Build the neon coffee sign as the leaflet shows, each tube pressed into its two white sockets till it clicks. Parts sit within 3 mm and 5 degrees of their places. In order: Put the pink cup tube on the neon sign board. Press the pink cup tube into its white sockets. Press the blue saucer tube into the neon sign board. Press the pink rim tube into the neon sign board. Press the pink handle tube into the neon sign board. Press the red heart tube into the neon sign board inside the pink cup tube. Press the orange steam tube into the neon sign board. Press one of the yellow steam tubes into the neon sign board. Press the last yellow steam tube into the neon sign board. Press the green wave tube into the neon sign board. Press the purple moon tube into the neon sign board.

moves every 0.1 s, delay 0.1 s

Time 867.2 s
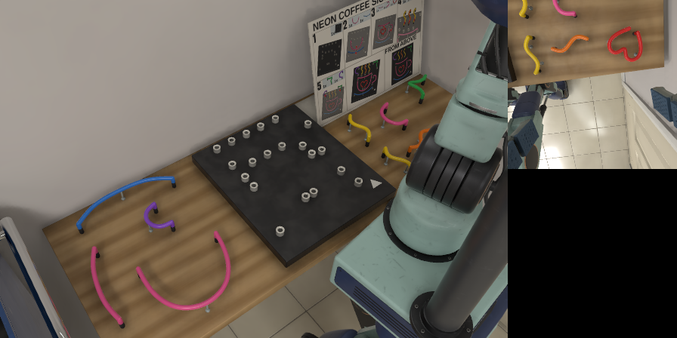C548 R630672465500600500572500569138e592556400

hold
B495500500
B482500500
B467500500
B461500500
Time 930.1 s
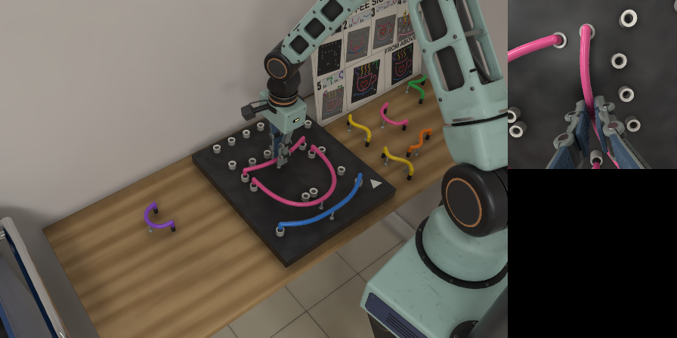C548 R513719452500600500440500580008e557580421

R499504500
R499504500
R498506500
R498507499
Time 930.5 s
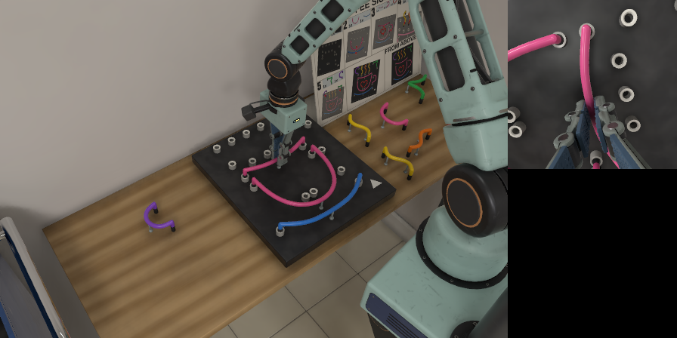C548 R513720453499600500440499580008e557580422

R498508499
R498509499
R498510499
R498511499
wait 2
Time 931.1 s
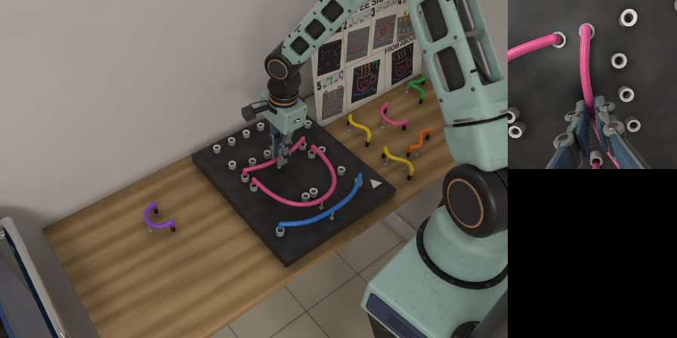C548 R513720452499600501440499580009e557580422

hold
R498507499
R498504499499500500513
hold
hold
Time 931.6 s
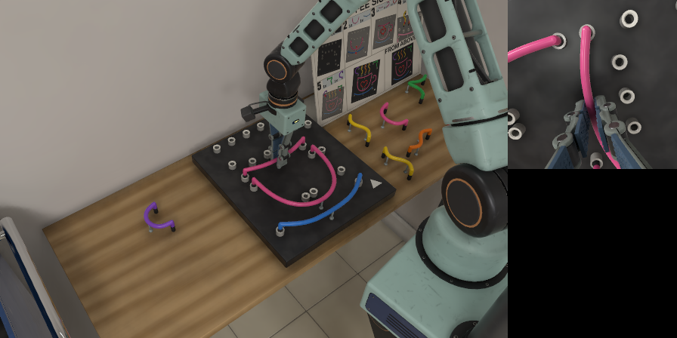C548 R513721452499600500440500580014e557580422

R501499500
hold
R501496500
R500492500
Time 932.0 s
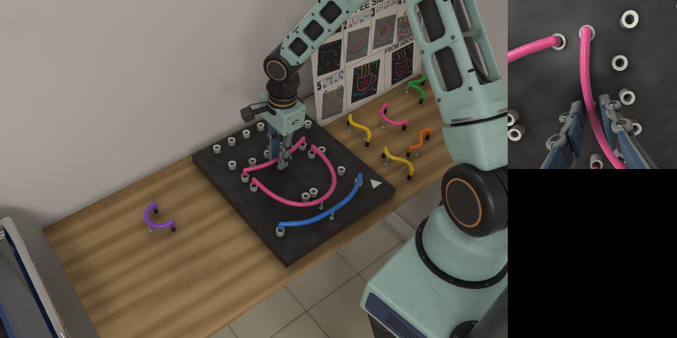C548 R513721452499600500440500580021e557581422

R499486501
R499482501
R500480500
R501480498
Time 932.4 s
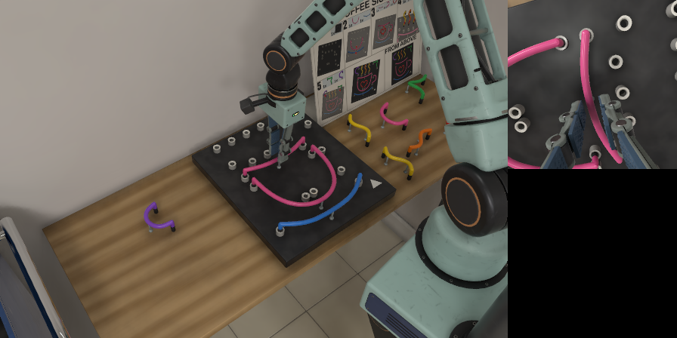C548 R513714452499600500440500580021e559577420

R500487499
hold
hold
hold
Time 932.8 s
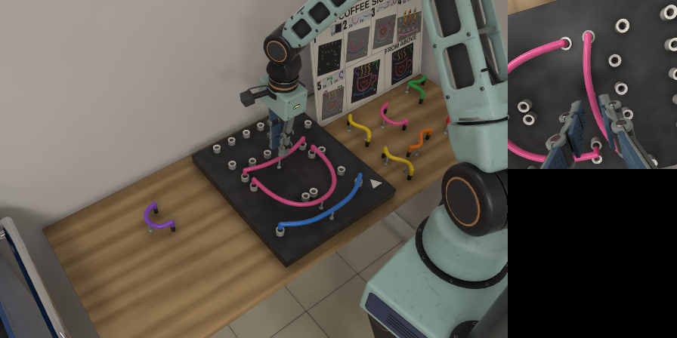C548 R513709452499600500440500580021e561574417

hold
R510499503500500500505
R521497506500501500515
R532496510500503500500
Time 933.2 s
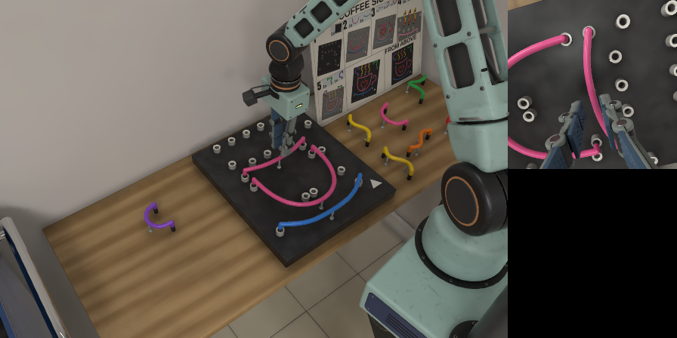C548 R516709453500600500441500580026e562574417

R540497513500504500515
R543498517500503500500
R544498520500503500514
R542498521500504499500
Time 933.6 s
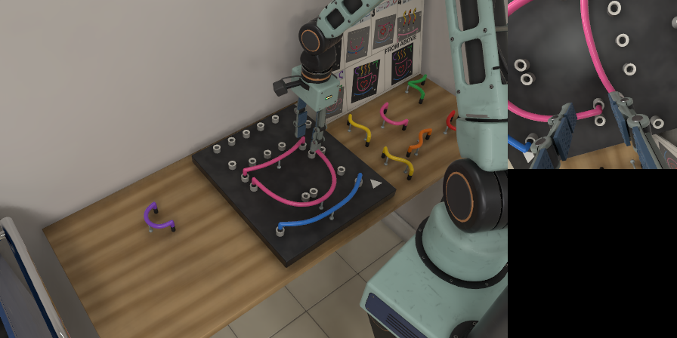C548 R533708459499600500444499583048e571571417

R542499520500504499514
R542499521
R541499523500501500512
R540501525
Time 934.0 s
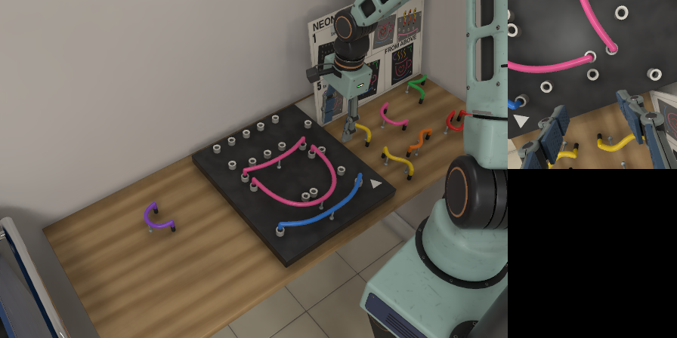C548 R551707469499600500448500585068e581571419

R540502525500501499511
R540502525
R539502525501500500511
R539502525
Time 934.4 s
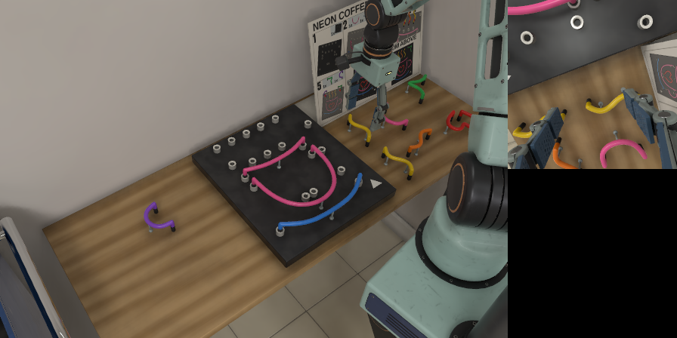C548 R568708480500600500449500586085e591575422

R538502526501500500512
R536502528
R535503529500500499508
R532511528
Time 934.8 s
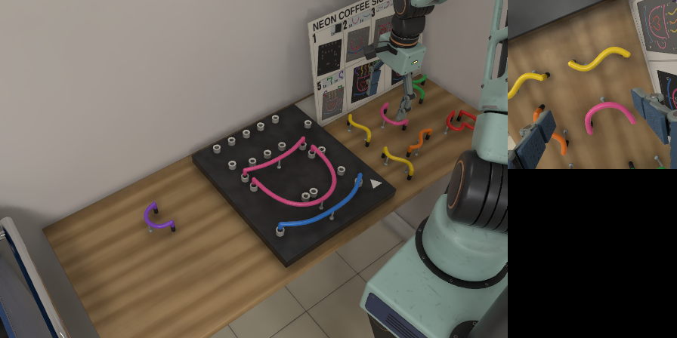C548 R585709491499600500449500586103e600581426

R529520527
R520523519
R510520511
R503511505
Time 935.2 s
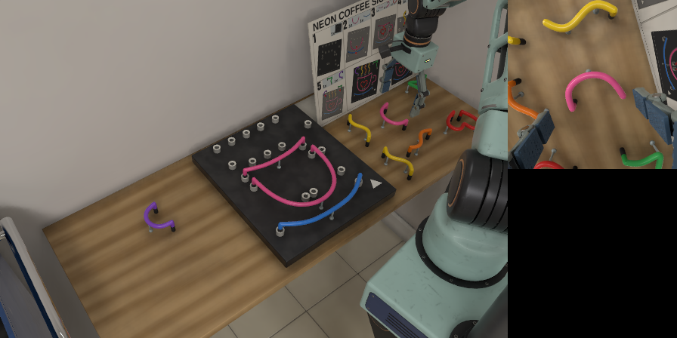C548 R595717501500600499449501586105e605591432

hold
hold
R500500499
R500501500
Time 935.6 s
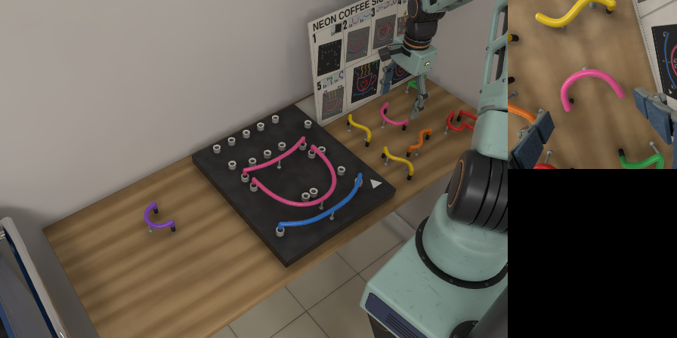C548 R596718502500600500449500586105e606594434

R500503501
R499506502
R499510501
R498513500500501500500
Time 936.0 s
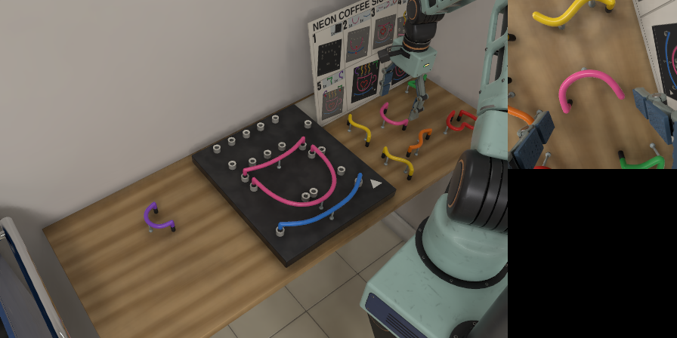C548 R596720502500600500449500586105e605594434

R499514500
R499514500
R500512500
R500508501
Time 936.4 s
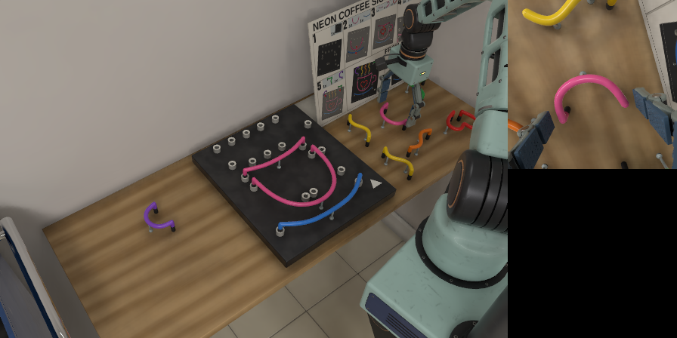C548 R595726502500600500449500586105e605598437

R500504500
R500502500
hold
hold
R500500500500500500481
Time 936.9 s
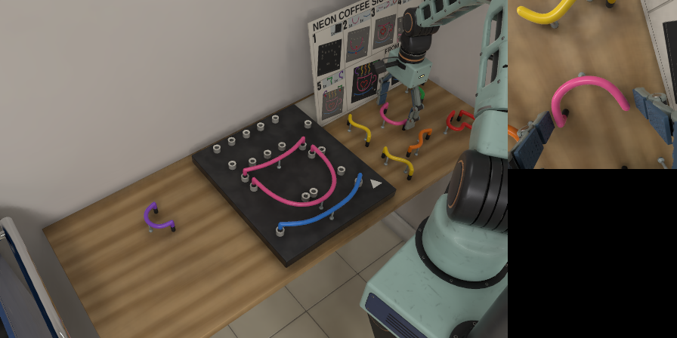C548 R595728502500600500449500586105e605600437

hold
hold
hold
hold
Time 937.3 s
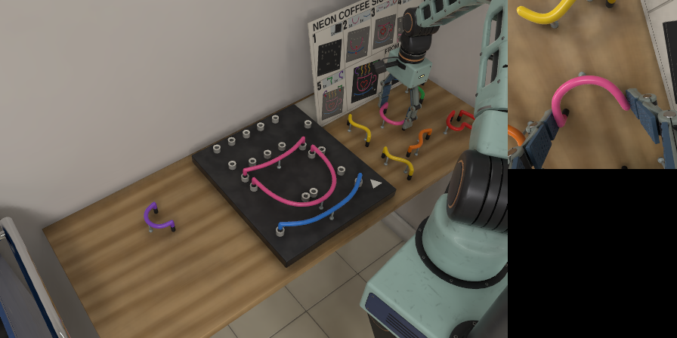C548 R595728502500600500449500586089e605600437

hold
R500500500500500500496
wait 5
R500492500
R500483501
R500472500
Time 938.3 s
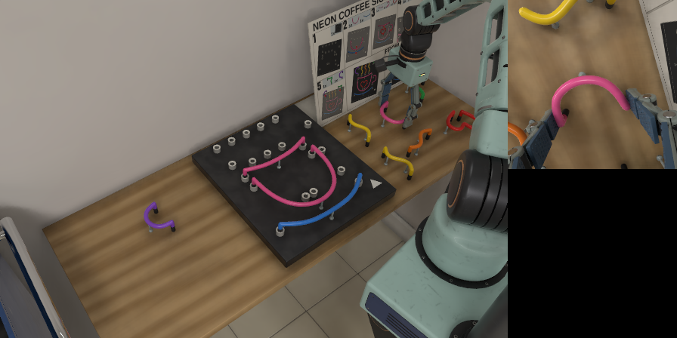C548 R595726503500600500449500586089e605599437

R499467499500501500500
R498471499500506500500
R498479499500512500500
R497484496499514500500
